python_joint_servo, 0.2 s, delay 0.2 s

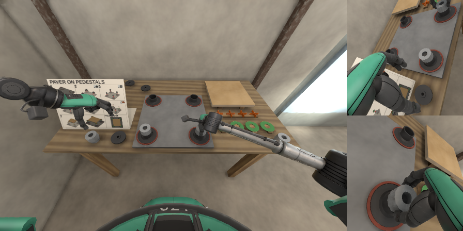R joints 43 46 -67 112 17 -78 78, 466 -149 66, 1 0 -100, 97 -23 1, 50, tips 15 14 124, 23 79 125, 6 79 125, -10 42 57, -22 42 51. L joints 94 94 -96 123 100 -50 -21, 399 298 232, 0 0 -100, -71 70 -1, 84, tips 15 2 124, 23 -96 126, 6 -96 125, -10 -40 66, -21 -39 59. Torso joints 311. Base. Head 0 45. Camera 105 0 587, 66 0 -75, 0 -100 0
right.servo_j([0.756, 0.802, -1.178, 1.959, 0.300, -1.363, 1.362])
right.gripper.move(0.050)
right.move_thumb(0.015, 0.014, 0.124)
right.move_index(0.023, 0.079, 0.125)
right.move_middle(0.006, 0.079, 0.125)
right.move_ring(-0.010, 0.042, 0.057)
right.move_little(-0.022, 0.042, 0.051)
left.servo_j([1.640, 1.645, -1.667, 2.146, 1.738, -0.877, -0.359])
left.gripper.move(0.084)
left.move_thumb(0.015, 0.002, 0.124)
left.move_index(0.023, -0.096, 0.126)
left.move_middle(0.006, -0.096, 0.125)
left.move_ring(-0.010, -0.040, 0.066)
left.move_little(-0.021, -0.039, 0.059)
torso.move(0.311)
base.move(0.000, 0.000, 0.000)
head.move(-0.001, 0.785)

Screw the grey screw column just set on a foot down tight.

right.servo_j([0.742, 0.778, -1.181, 1.936, 0.276, -1.387, 1.406])
right.gripper.move(0.035)
right.move_thumb(0.017, 0.048, 0.116)
right.move_index(0.022, 0.062, 0.122)
right.move_middle(0.006, 0.064, 0.121)
right.move_ring(-0.011, 0.042, 0.056)
left.servo_j([1.641, 1.639, -1.666, 2.140, 1.739, -0.879, -0.358])
left.move_thumb(0.015, 0.003, 0.124)
left.move_middle(0.006, -0.097, 0.125)
base.move(0.000, 0.000, 0.001)
